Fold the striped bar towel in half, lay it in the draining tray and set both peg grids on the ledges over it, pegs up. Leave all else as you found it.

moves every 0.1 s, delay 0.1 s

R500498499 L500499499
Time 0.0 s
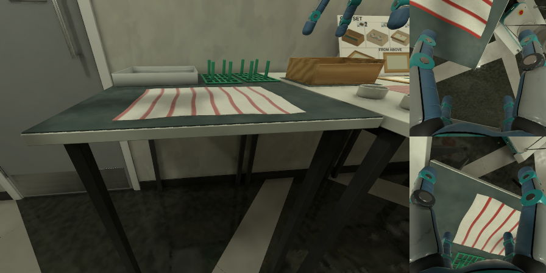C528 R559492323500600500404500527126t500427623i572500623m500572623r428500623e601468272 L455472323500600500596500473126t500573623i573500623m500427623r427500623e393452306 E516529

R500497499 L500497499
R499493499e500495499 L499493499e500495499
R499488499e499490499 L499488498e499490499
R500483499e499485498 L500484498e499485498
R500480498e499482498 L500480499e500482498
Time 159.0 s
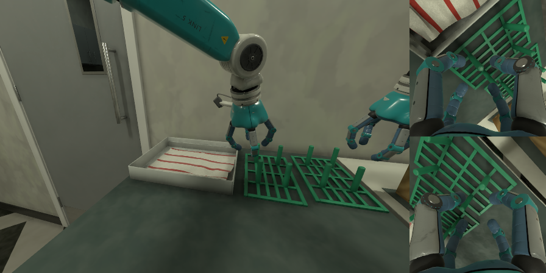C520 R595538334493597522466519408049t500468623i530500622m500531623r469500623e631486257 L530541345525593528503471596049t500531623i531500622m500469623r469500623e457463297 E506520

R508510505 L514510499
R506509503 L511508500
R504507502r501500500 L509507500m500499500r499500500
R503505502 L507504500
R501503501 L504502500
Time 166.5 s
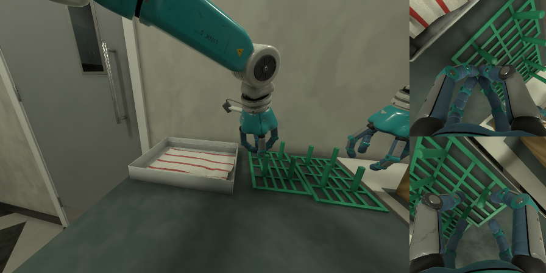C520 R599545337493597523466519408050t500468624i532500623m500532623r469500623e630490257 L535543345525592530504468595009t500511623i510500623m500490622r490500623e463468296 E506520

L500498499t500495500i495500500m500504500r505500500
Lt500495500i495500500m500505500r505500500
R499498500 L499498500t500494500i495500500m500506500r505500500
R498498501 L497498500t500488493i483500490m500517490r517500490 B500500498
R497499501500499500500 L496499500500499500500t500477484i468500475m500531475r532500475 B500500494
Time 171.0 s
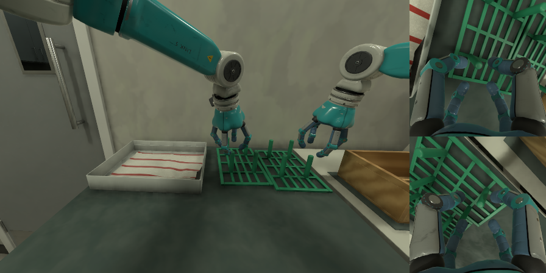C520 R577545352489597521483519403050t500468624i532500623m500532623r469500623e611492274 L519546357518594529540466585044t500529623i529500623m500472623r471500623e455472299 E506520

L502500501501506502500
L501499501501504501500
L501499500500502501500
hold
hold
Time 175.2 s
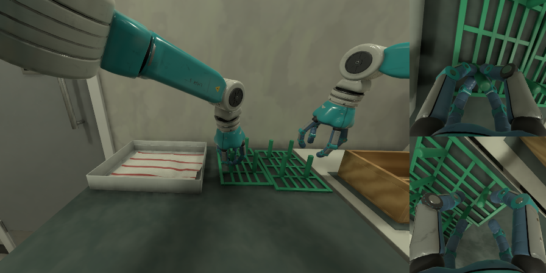C520 R577545352489597521483519403050t500468624i532500623m500532623r469500623e611492274 L520559358517595527550468581010t500513623i511500624m500490622r489500623e462485295 E506520

L500494499
L499494499
L499494499
L500494499
L500494499
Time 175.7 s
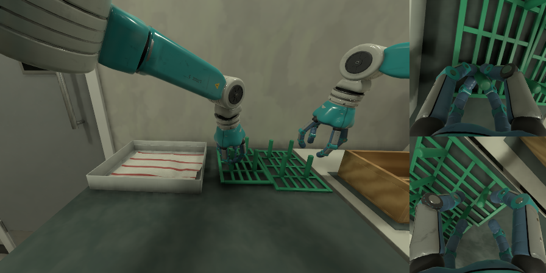C520 R577545352489597521483519403050t500468624i532500623m500532623r469500623e611492274 L520557358517595527550468581010t500514623i511500624m500490622r489500623e462483295 E506520

L500494499
L500495500
L500495500i483499489m499512493r514499492
Lt500488494i481499488m499514492r516499491
L500497499t500486492i479499486m499516490r518499489
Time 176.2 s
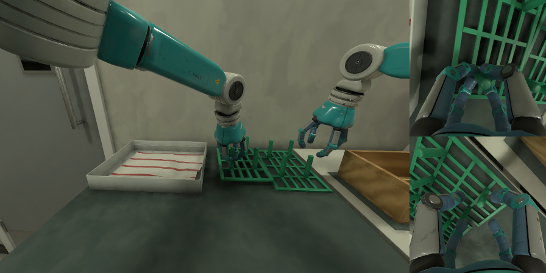C520 R577545352489597521483519403050t500468624i532500623m500532623r469500623e611492274 L520556358517595527550468581011t500514623i511500624m500490622r489500623e461482296 E506520

Lt500485491i477499485m499518489r520499487
Li477499485m499518489
Li477499485m499517490r520499488
Li477499485m499517490r519499488
Li477499485m499517490r519499488
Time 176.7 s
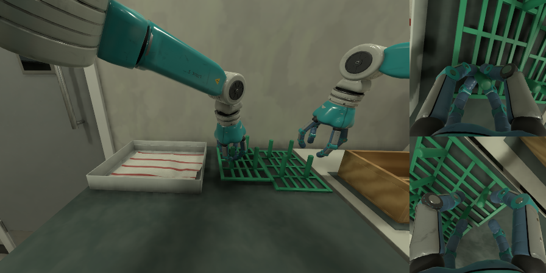C520 R577545352489597521483519403050t500468624i532500623m500532623r469500623e611492274 L520555358517595527550468581010t500514623i511500623m500490622r489500623e461482296 E506520

Li477499485m499517490r519499488
Li477499485m499517490r519499488
Li477499485m499517490r519499488
L500498499501500499500i477499485m499517490r519499488
Li477499485m498517490r519499488
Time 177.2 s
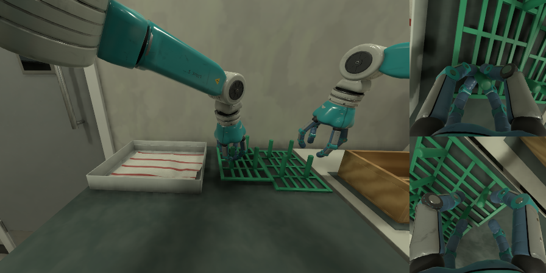C520 R577545352489597521483519403050t500468624i532500623m500532623r469500623e611492274 L520555358517595527550468581010t500513623i511500623m500490622r489500623e461482296 E506520

Li477499485m498517490r519499488
Li477499484m498517490r519499488
Li477499484m498517490r519499488
Li477499484m498517490r519499488
Li477499484m498517490r519499488
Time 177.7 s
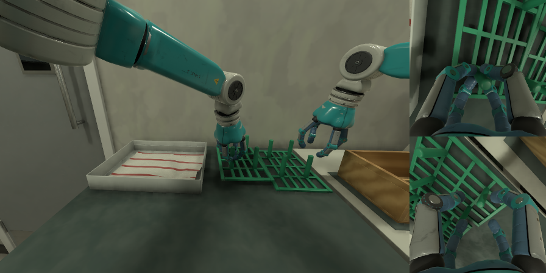C520 R577545352489597521483519403050t500468624i532500623m500532623r469500623e611492274 L520555358517595528550467581010t500513623i511500623m500490622r489500623e461482296 E506520

Li477499484m498517490r519499488
Li477499484m498517490r519499488
Li477499484m498517490r519499488
Li477499484m498517490r519499488
Li477499484m498516490r519499488
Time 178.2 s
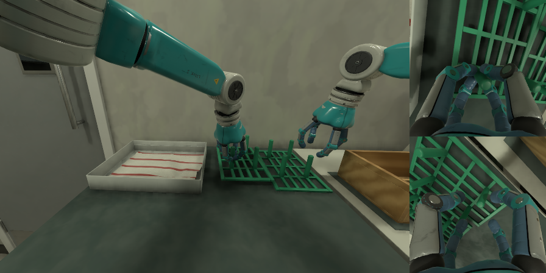C520 R577545352489597521483519403050t500468624i532500623m500532623r469500623e611492274 L520555358517595528550467580010t500513623i510500623m500490622r489500623e461482296 E506520

Li477499484m498516490r519499488
Li477499484m498516490r519499488
Lt499485491i477499485m497516491r519499489
Lt499485491i477499485m497516491r519499489
Lt499485491i477499484m497516491r519498488
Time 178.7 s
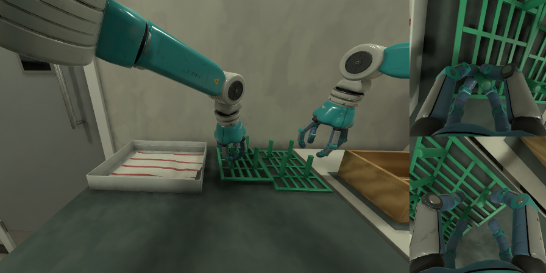C520 R577545352489597521483519403050t500468624i532500623m500532623r469500623e611492274 L520555358517595528550467580010t500513623i510500623m500490622r489500623e461482296 E506520

Lt499485491i477499484m497516491r519498488
Lt499485491i477498484m497516491r519498488
Lt499485491i477498484m497516491r519498488
Lt499485491i477498484m497516491r519498488
Lt499485491i477498484m497516491r519498488
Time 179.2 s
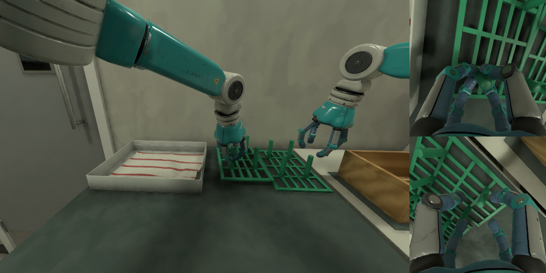C520 R577545352489597521483519403050t500468624i532500623m500532623r469500623e611492274 L520555358517595528550467580010t500513623i510500623m500490622r489500623e461482296 E506520

Lt499485491i477498484m497516491r519498488
Lt499485491i477498484m497516491r519498488
Lt499485491i477498484m497516491r519498488
Lt499485491i477498484m497516491r519498488
Lt499484491i477498484m497516491r519498488
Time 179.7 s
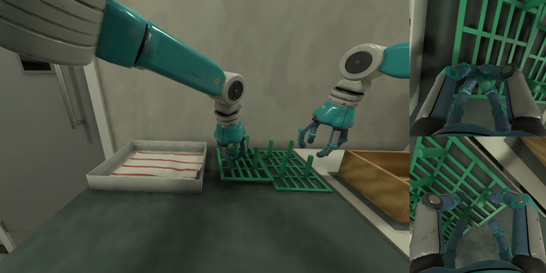C520 R577545352489597521483519403050t500468624i532500623m500532623r469500623e611492274 L520555358517595528550467580010t500513623i510500623m500490622r489500623e461482296 E506520

Lt499484491i477498484m497516491r519498488
Lt499484491i477498484m497516491r519498488
Lt499485491i477498484m497516491r519498488
Lt499485491i477498484m497516491r519498488
Li477498484m497516491r519498488
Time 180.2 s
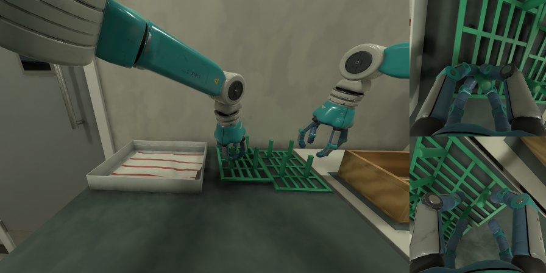C520 R577545352489597521483519403050t500468624i532500623m500532623r469500623e611492274 L520555358517595528550467580010t500513623i510500623m500490622r489500623e461482296 E506520

Li477498484m496516491r519498488
Li477498484m496516491r520498488
Lt499484490i477498484m496516491r520498488
Lt499484490i477498484m496516491r520498488
Lt499484490i477498484m496516491r520498488
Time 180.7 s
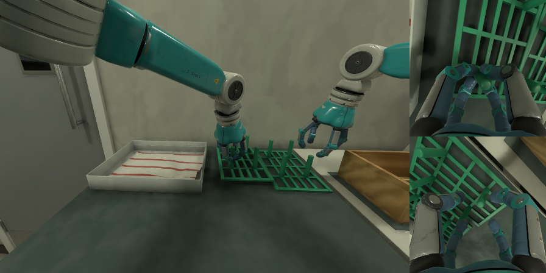C520 R577545352489597521483519403050t500468624i532500623m500532623r469500623e611492274 L520555358517595528550467580010t500513623i510500623m500490622r489500623e461482296 E506520

Lt499485491i477498484m496516491r520498488
Lt499485491i477498484m496516491r520498488
Lt499485491i477498485m496516492r520498488
Lt499484491i477498485m496516492r520498488
L500497499t499484490i477498484m496516491r520498487
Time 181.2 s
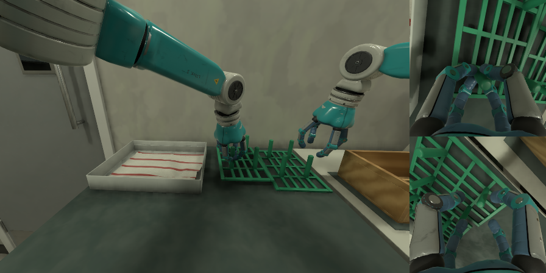C520 R577545352489597521483519403050t500468624i532500623m500532623r469500623e611492274 L520555358517595528550467580010t500513623i510500623m500490622r489500623e461482296 E506520

L500496499501500500500t499484491i477498485m496516491r520498488
L499495500t499484491i477498485m496516491r520498488
L499494499501500500500t499484491i477498485m496516491r520498488
L499493499502500500500t499484491i477498485m496516491r520498488
L499492498t499484490i477498484m496516490r520498487
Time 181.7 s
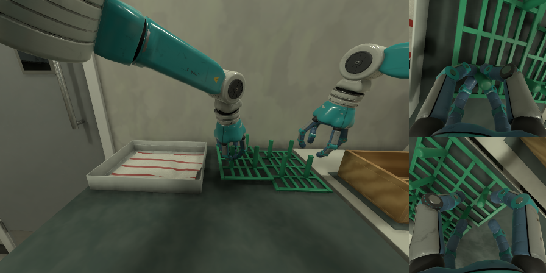C520 R577545352489597521483519403050t500468624i532500623m500532623r469500623e611492274 L520554358517594528550467580010t500513623i510500623m500490623r489500623e460481296 E506520

L498491497502501499500t499484490i477498484m496516490r520498487
L498490497t499484491i477498485m496516491r520498488
L498489497t499484490i477498484m496516491r520498488
L498490496502501500500t499484490i477498484m496516491r520498488
L497491497t499484490i477498484m496516491r520498487
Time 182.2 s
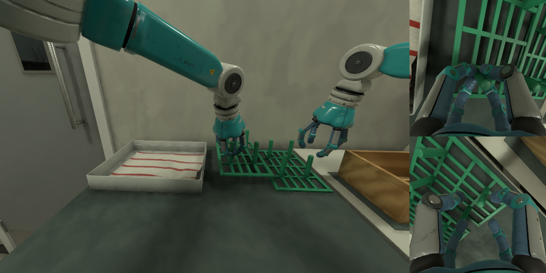C520 R577545352489597521483519403050t500468624i532500623m500532623r469500623e611492274 L519550357518594530550465579010t500513623i511500623m500490622r489500623e456474298 E506520

L496491496502501500500t499484490i477498485m496516491r520498488
L494491495502500499500t499484491i477498485m496516491r520497488
L491490494502501499500t499484491i477498485m496516491r520497488
L486490494502501500500t499484490i477498485m496516491r520497488
L481490494502501500500t499484490i477498485m495516491r520497488
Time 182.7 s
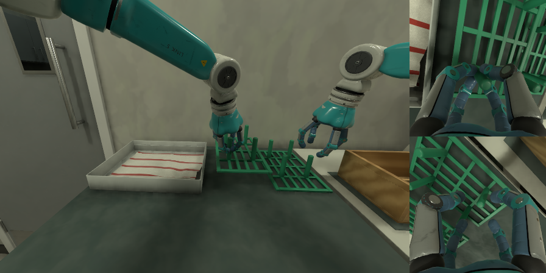C520 R577545352489597521483519403050t500468624i532500623m500532623r469500623e611492274 L516546356519592533551462577010t500513623i510500623m500490622r489500623e451469300 E506520

L477491495t499484490i477497485m495516491r520497488
L476493496501501499500t499484490i477497485m495516491r520497488
L476495497t499484490i477497485m495516491r520497488
L477497497501500500500t499484490i477497485m495516491r520497488
L477497497501500500500t499484490i477497485m495516491r520497488e484489500
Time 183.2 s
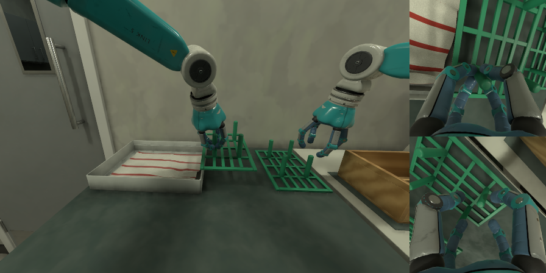C520 R577545352489597521483519403050t500468624i532500623m500532623r469500623e611492274 L504543354520592535552460575010t500513623i510500623m500490622r489500623e439460301 E506520

L476498497t499484490i477497485m495516491r520497488
L475498498t499484490i477497485m495516491r519497488
L474499499t499484490i477497485m495516491r520497488
L474498500t499484490i477497485m495516491r520497488
L473498500501501500500t499484490i477497485m495516491r520497488
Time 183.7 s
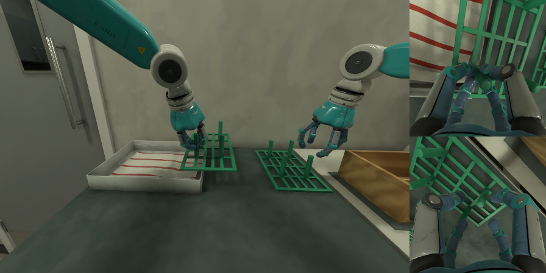C520 R577545352489597521483519403050t500468624i532500623m500532623r469500623e611492274 L491543353520591536552459575010t500513623i510500623m500490622r489500623e429456301 E506520

L472498499t499484490i477497485m495516491r519497488
L472499499t499484490i477497485m495516491r519497488
L472499499t499484490i477497485m495516491r520497488
L472499499t499484490i477497485m495516491r520497488
L473498499t499484490i477497485m495516491r520497488
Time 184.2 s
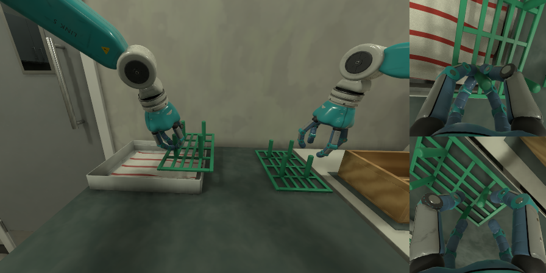C520 R577545352489597521483519403050t500468624i532500623m500532623r469500623e611492274 L476543353520591536553459574010t500513623i510500623m500490622r489500623e416454299 E506520

L473497499t499484490i477497485m495516491r519497488e482496494
L472497500t499484490i477497485m495516491r519497488
L472496500t499484490i477497485m495516491r519497488
L472497500t499484490i477497485m495516491r520497488
L473498500t499484490i477497485m495516491r519497488
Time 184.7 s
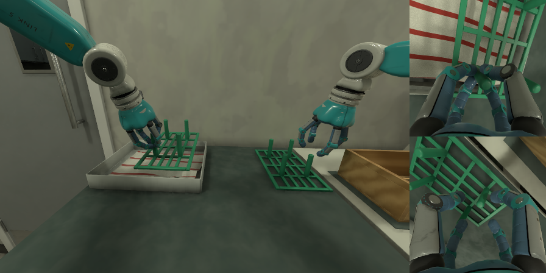C520 R577544352489597521483519403050t500468624i532500623m500532623r469500623e611491274 L461542353520591536553459574010t500513623i510500623m500490622r489500623e405452296 E506520

L475499500t499484490i477497484m495516490r519497488
L476498500t499484490i477497484m495516490r519497488
L477498500t499484490i477497484m495516490r519497488
L479499501t499484491i477497485m495516491r519497489
L481500501t499484491i477497485m495516491r519497489e491500496
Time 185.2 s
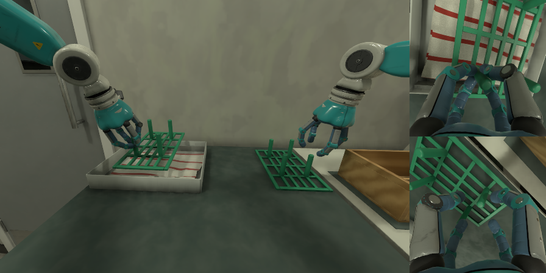C520 R577544352489597521483519403050t500468624i532500623m500532623r469500623e611491274 L448543354520591536553459574010t500513623i510500623m500490622r489500623e395452291 E506520

L483500501t499484491i477497485m495516491r519497489
L484499500t499484490i477497485m495516491r520497488
L485499499t499484490i477497485m495516491r520497488
L487499500t499484490i477497485m495516491r520496488
L489499500t499484490i477497484m495516490r519496488
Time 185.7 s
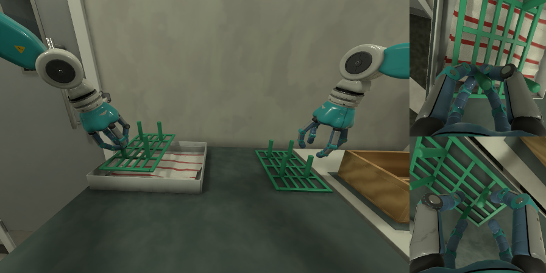C520 R577545352489597521483519403050t500468624i532500623m500532623r469500623e611492274 L438544354520591536553459574010t500513623i510500623m500490622r489500623e390454289 E506520

L490499500t499485491i477497485m495516491r519496489
L491500499t499485491i477497485m495516491r519496489
L493500499t499485490i477497485m495516491r519496488
L495499500t499485491i477496485m495516491r520496488
L496498500t499484491i477496485m495516491r520496488
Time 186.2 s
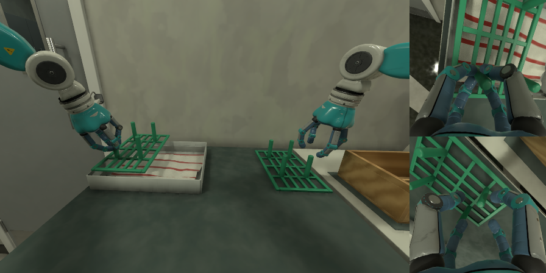C520 R577545352489597521483519403050t500468624i532500623m500532623r469500623e611492274 L433545355520591536553459574010t500513623i510500623m500490622r489500623e387455287 E506520

L496498499t499485491i477496485m495516491r519496489
Lt499485491i477496485m495516491r519496489
Lt499484490i477496484m495516490r519496488
Lt499484491i477496485m495516491r520496488
Lt499485491i477496485m495516491r520496488
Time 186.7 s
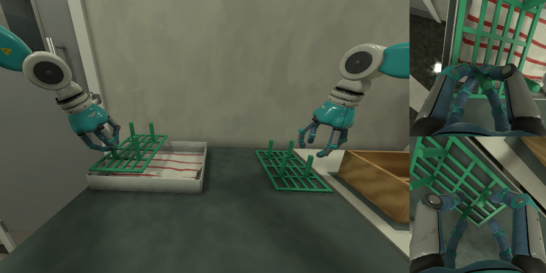C520 R577545352489597521483519403050t500468624i532500623m500532623r469500623e611492274 L432545355520591536553459574010t500513623i510500623m500490622r489500623e386455287 E506520

Lt499485491i477496485m495516491r519496489
Lt499485491i477496485m495516491r519496489
Lt499485490i477496484m495516490r519496488
L499499499t499485491i477496485m495517491r520496488
L498500498t499485490i477496484m495517490r519496488
L498501498t499485491i477496485m495516491r519496489
L500502498t499485491i477496485m495516491r519496489
L501503499t499485491i477496485m495517491r519496489
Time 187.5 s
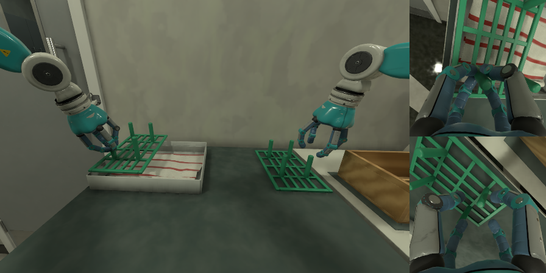C520 R577545352489597521483519403050t500468624i532500623m500532623r469500623e611492274 L431546354520591536553459574010t500513623i510500623m500490622r489500623e386455287 E506520

L501504499t499485491i477496484m495517490r519496488
L500503499t499485491i477496484m495517490r519496488
L500503499500501500500t499485491i477496485m495516491r520496488
L500502499499501500500t499485491i477496485m495515491r519496489
L500502499t499485491i477496485m495516491r519496489
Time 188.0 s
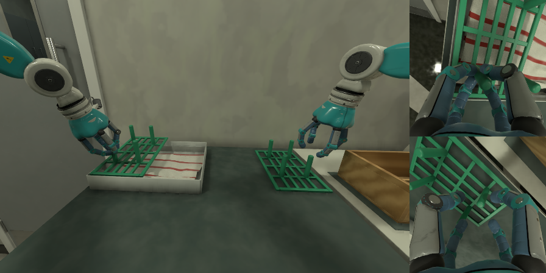C520 R577545352489597521483519403050t500468624i532500623m500532623r469500623e611492274 L432549354520591535553459574010t500513623i510500623m500490622r489500623e387457288 E506520

L500501500499500499500t499485491i477496485m495516491r519496489
L500502500499500500500t499485491i477496484m495516490r520496488
L500502500499500500500t499485491i477496485m495516491r519496488
L500501500498500500500t499485491i477496484m495517490r519496488
L500500500t499485491i477496484m495517490r519496488
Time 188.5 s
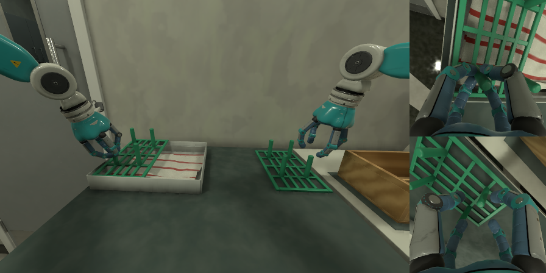C520 R577545352489597521483519403050t500468624i532500623m500532623r469500623e611492274 L432551355520592533554461575010t500513623i510500623m500490622r489500623e387459289 E506520

L500500499t499485491i477496484m495517490r519496488
L500500499500500500500t499485491i477496484m495517490r519496488
L500498499t499485491i477496485m495517490r519496489
Lt499485491i477496485m495517490r518496489
Lt499485491i477496485m495517490r518496489
